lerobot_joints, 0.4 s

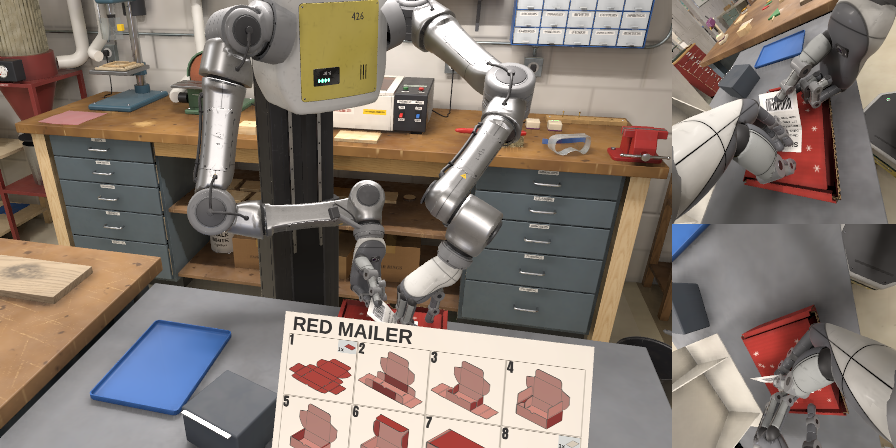R joints 11 23 -61 108 -23 -93 -105, 514 -175 951, 94 -29 -19, -24 -12 -96, 0, tips 17 43 134, 21 54 136, 7 49 68, -11 47 60. L joints 73 12 -92 67 106 -46 -45, 576 -112 924, -5 15 -99, 24 96 13, 20, tips 16 -32 134, 25 -68 136, 7 -69 135, -11 -70 131. Torso joints 933. Base. Camera 1245 -740 1568, -76 49 -43, 54 84 -1
{"right_j1.pos": 10.8, "right_j2.pos": 23.4, "right_j3.pos": -61.3, "right_j4.pos": 107.9, "right_j5.pos": -22.6, "right_j6.pos": -93.1, "right_j7.pos": -105.0, "right_grip.pos": 0, "right_thumb_x.pos": 17.3, "right_thumb_y.pos": 42.9, "right_thumb_z.pos": 134.2, "right_index_x.pos": 21.5, "right_index_y.pos": 54.2, "right_index_z.pos": 135.6, "right_middle_x.pos": 6.7, "right_middle_y.pos": 48.6, "right_middle_z.pos": 68.0, "right_ring_x.pos": -10.9, "right_ring_y.pos": 47.1, "right_ring_z.pos": 60.2, "left_j1.pos": 72.5, "left_j2.pos": 11.7, "left_j3.pos": -92.3, "left_j4.pos": 66.6, "left_j5.pos": 105.9, "left_j6.pos": -45.9, "left_j7.pos": -45.4, "left_grip.pos": 19, "left_thumb_x.pos": 15.5, "left_thumb_y.pos": -31.9, "left_thumb_z.pos": 133.8, "left_index_x.pos": 25.0, "left_index_y.pos": -67.7, "left_index_z.pos": 135.5, "left_middle_x.pos": 6.9, "left_middle_y.pos": -68.7, "left_middle_z.pos": 134.7, "left_ring_x.pos": -11.4, "left_ring_y.pos": -70.2, "left_ring_z.pos": 131.4, "t1.pos": 932.8, "forward.pos": 0.0, "left.pos": 0.0, "turn_left.pos": 0.0}

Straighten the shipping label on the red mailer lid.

{"right_j1.pos": 10.4, "right_j2.pos": 23.8, "right_j3.pos": -61.3, "right_j4.pos": 108.4, "right_j5.pos": -22.7, "right_j6.pos": -93.0, "right_j7.pos": -104.9, "right_grip.pos": 0, "right_thumb_x.pos": 17.1, "right_thumb_y.pos": 40.8, "right_thumb_z.pos": 134.2, "right_index_x.pos": 18.3, "right_index_y.pos": 55.9, "right_index_z.pos": 135.6, "right_middle_x.pos": 6.7, "right_middle_y.pos": 48.6, "right_middle_z.pos": 67.9, "right_ring_x.pos": -10.9, "right_ring_y.pos": 47.2, "right_ring_z.pos": 60.2, "left_j1.pos": 72.0, "left_j2.pos": 11.1, "left_j3.pos": -92.4, "left_j4.pos": 65.3, "left_j5.pos": 105.8, "left_j6.pos": -46.2, "left_j7.pos": -46.0, "left_grip.pos": 24, "left_thumb_x.pos": 15.0, "left_thumb_y.pos": -31.8, "left_thumb_z.pos": 133.7, "left_index_x.pos": 24.8, "left_index_y.pos": -73.7, "left_index_z.pos": 136.6, "left_middle_x.pos": 6.8, "left_middle_y.pos": -72.5, "left_middle_z.pos": 136.7, "left_ring_x.pos": -11.4, "left_ring_y.pos": -70.2, "left_ring_z.pos": 131.4, "t1.pos": 932.4, "forward.pos": -0.1, "left.pos": -0.1, "turn_left.pos": 0.0}
